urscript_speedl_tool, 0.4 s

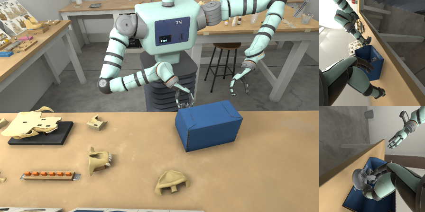R 95 586 634, 0 75 -66, 100 -1 -1, 27, tips 12 19 104, 18 60 105, 3 56 104. L 367 553 685, 13 77 -63, 97 5 26, 57, tips 13 -4 105, 18 -74 106, 3 -74 105. Base. Camera 655, -3 67 74, 100 4 0

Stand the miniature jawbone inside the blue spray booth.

speedl(in_tool([0.020, 0.033, 0.005, 0.09, -0.01, 0.11]), a=5) # right
rq_move(217) # right
set_thumb([0.000, 0.000, 0.000]) # right
set_index([0.000, 0.000, 0.000]) # right
set_middle([0.000, 0.000, 0.000]) # right
speedl(in_tool([0.001, 0.001, -0.001, 0.00, 0.00, 0.00]), a=5) # left
rq_move(73) # left
set_thumb([0.000, 0.000, 0.000]) # left
set_index([0.000, 0.000, 0.000]) # left
set_middle([0.000, 0.000, 0.000]) # left
set_base([0.000, 0.000, -0.002])
